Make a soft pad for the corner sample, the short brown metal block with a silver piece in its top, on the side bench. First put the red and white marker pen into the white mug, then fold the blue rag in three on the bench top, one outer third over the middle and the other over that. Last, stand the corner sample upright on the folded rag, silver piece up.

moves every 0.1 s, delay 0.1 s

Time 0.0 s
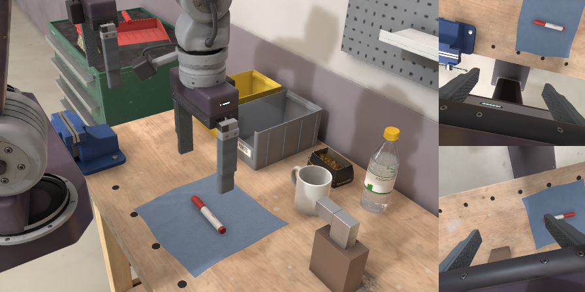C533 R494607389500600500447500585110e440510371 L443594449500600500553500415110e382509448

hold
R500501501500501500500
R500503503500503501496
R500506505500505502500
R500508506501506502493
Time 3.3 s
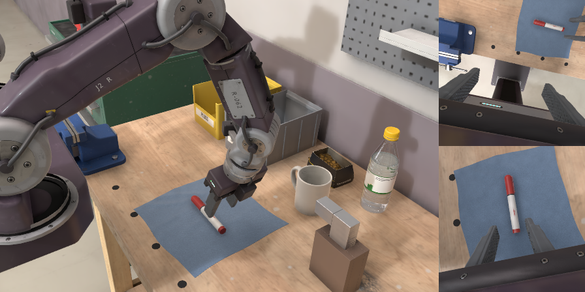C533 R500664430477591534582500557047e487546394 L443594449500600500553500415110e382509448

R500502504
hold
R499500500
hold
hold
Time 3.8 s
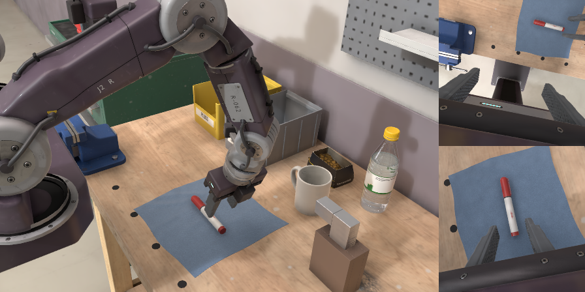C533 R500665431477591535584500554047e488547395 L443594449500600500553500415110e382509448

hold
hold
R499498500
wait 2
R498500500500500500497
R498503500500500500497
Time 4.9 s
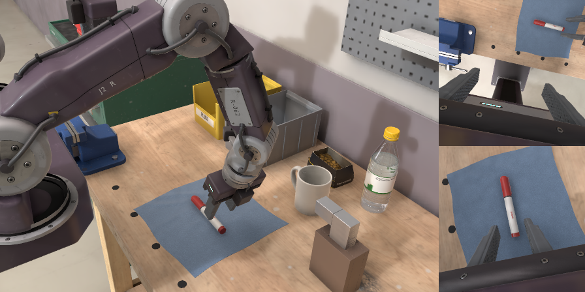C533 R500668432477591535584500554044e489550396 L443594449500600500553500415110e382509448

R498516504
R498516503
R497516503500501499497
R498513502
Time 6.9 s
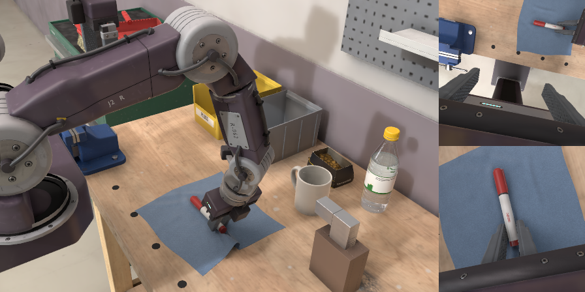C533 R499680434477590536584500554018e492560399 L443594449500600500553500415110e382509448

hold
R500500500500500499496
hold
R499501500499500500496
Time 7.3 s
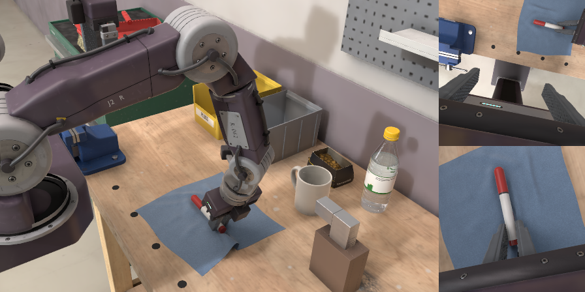C533 R499680434477591536584500554017e492560399 L443594449500600500553500415110e382509448

R499501500
hold
hold
hold
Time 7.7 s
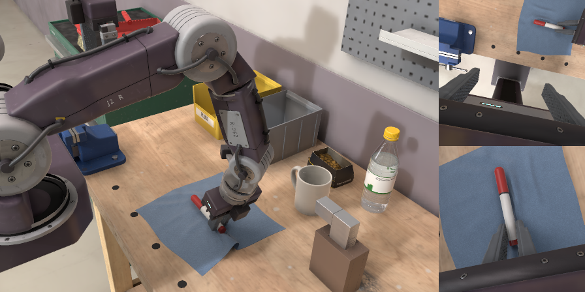C533 R499680434477591535584500554017e492559399 L443594449500600500553500415110e382509448

hold
hold
hold
hold
hold
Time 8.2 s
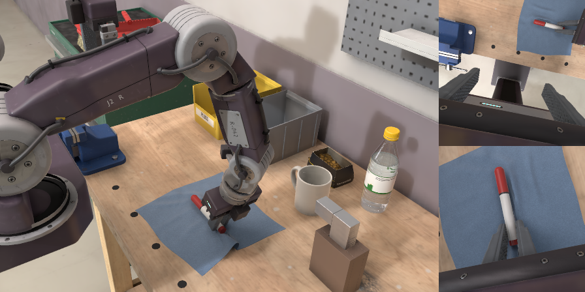C533 R499680434477591535584500554017e492559399 L443594449500600500553500415110e382509448

hold
hold
hold
hold
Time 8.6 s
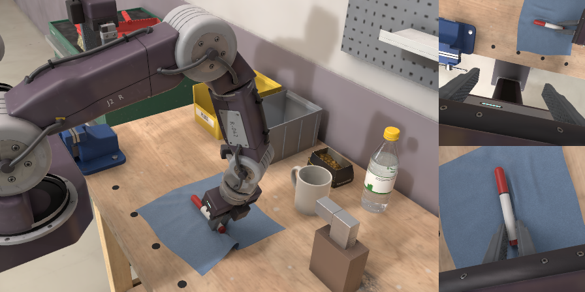C533 R499680434477591535584500554017e492559399 L443594449500600500553500415110e382509448

hold
hold
hold
hold
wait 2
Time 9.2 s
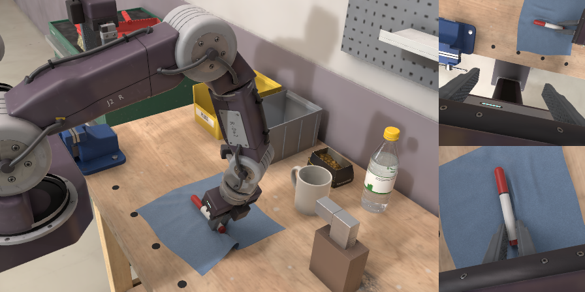C533 R499680434477591535584500554017e492559399 L443594449500600500553500415110e382509448

hold
hold
hold
hold
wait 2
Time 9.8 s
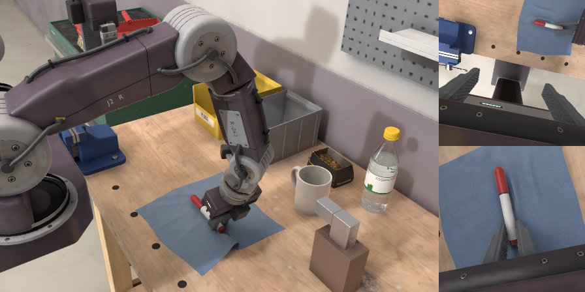C533 R499680434477591535584500554017e492559399 L443594449500600500553500415110e382509448

hold
hold
hold
hold
hold
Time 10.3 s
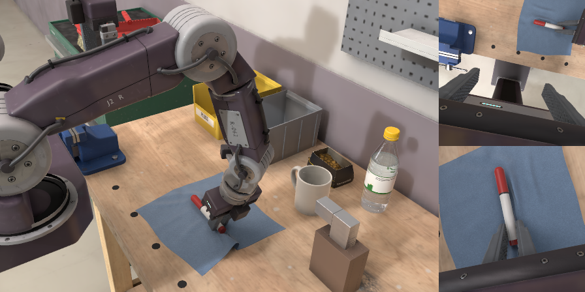C533 R499680434477591535584500554017e492559399 L443594449500600500553500415110e382509448

hold
hold
hold
hold
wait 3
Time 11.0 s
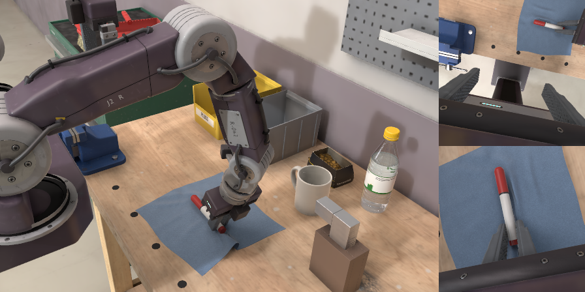C533 R499680434477591535584500554017e492559399 L443594449500600500553500415110e382509448

hold
hold
hold
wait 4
R499500501
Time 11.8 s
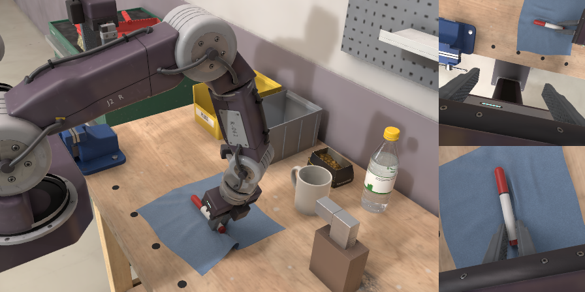C533 R499680434477591535584500554017e492559399 L443594449500600500553500415110e382509448

R499497501
R499493501
R500491500500502499496
R499492501500502500496
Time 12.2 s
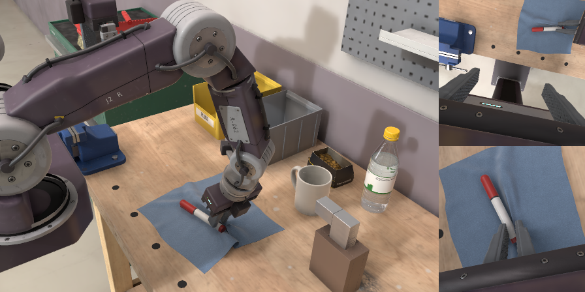C533 R498677435477590536584500554012e491557399 L443594449500600500553500415110e382509448

R501491501
R500488500
R498487499500500499497
R498491499
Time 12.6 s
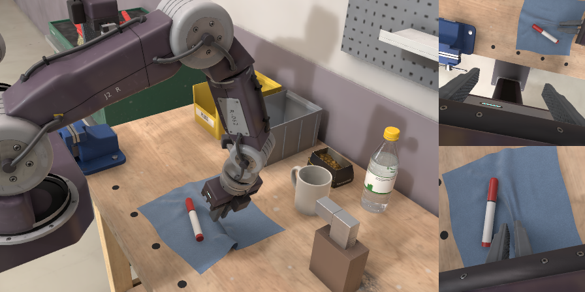C533 R499673435477591536585500553005e490554398 L444594449500600500553500415110e382510448

R499496499500500500497
R499499500
L499500500
hold
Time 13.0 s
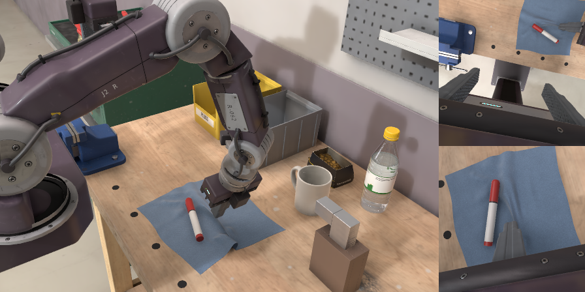C533 R498671434478591536585500553000e489552398 L443594449500600500553500415110e382509448

R499499500500500500506
R497499500499501499500
R494499500497502498509
R489500500494505497500
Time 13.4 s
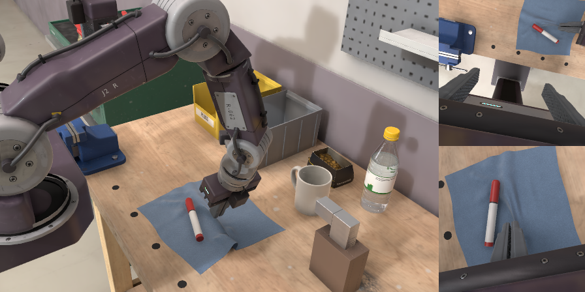C533 R498671435479591535585500552008e489552398 L443594449500600500553500415110e382509448

R485501500491507497507
R484501499489508496500
R483502499488508495507
R484502499488509495500
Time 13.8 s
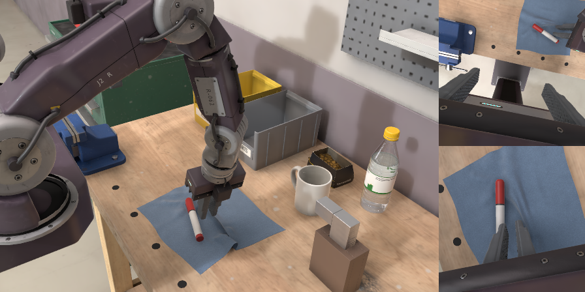C533 R492672434487596524590502543022e483547404 L443594449500600500553500415110e382509448

R487503498488509495506
R490503498488509495500
R493503497488509495500
R496504497491508495500
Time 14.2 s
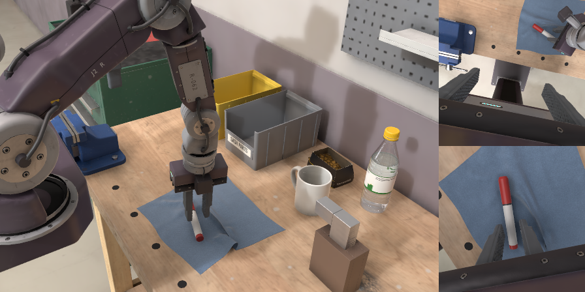C533 R487673434496600508595501531028e475546412 L443594449500600500553500415110e382509448

R498506498494505497500
R499510499
R500513499499501499503
R500512499
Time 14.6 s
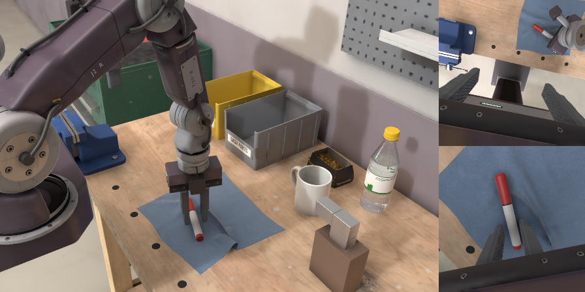C533 R486677434500600500597500525028e472548417 L443594449500600500553500415110e382509448

R500509500
R500504500500500500500
R499501499
hold
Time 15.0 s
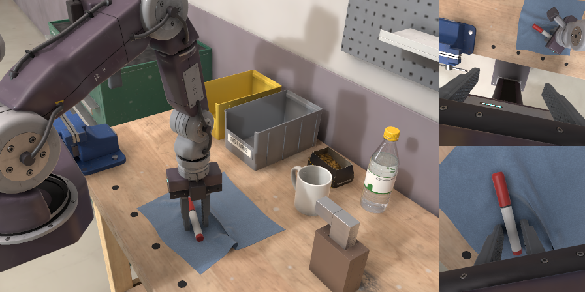C533 R486680434500600500597500525031e473552418 L443594449500600500553500415110e382509448

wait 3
R499499500500500500497
R500500500
hold
hold
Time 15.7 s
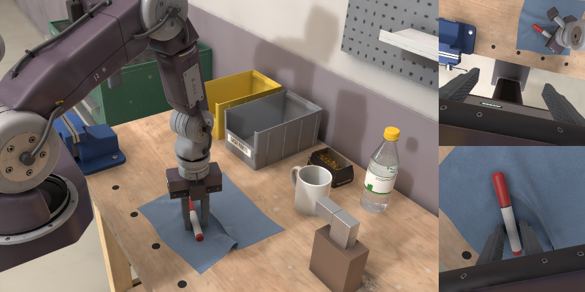C533 R487681434500600500597500525028e473552418 L443594449500600500553500415110e382509448

R499500499500500500497
R499501499
R499501500500500500497
hold
